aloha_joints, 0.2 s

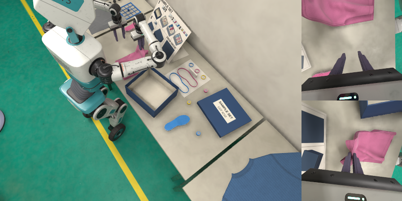R joints 89 33 -81 100 -90 98 -3, 456 -129 112, 0 -1 -100, -94 35 -1, 8. L joints 90 27 -89 100 90 -90 -37, 442 83 77, 0 0 -100, -94 35 0, 51. Torso joints 307. Base. Camera -246 -801 1214, 34 27 -90, 65 -76 1
[1.570, 0.474, -1.558, 1.745, 1.576, -1.579, -0.654, 0.39, 1.545, 0.575, -1.415, 1.746, -1.574, 1.718, -0.047, 0.07, 0.307, 0.000, 0.000, 0.000]

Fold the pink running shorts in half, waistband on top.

[1.571, 0.474, -1.558, 1.745, 1.576, -1.579, -0.653, 0.39, 1.551, 0.580, -1.404, 1.815, -1.549, 1.732, 0.019, 0.04, 0.308, 0.000, 0.000, 0.000]
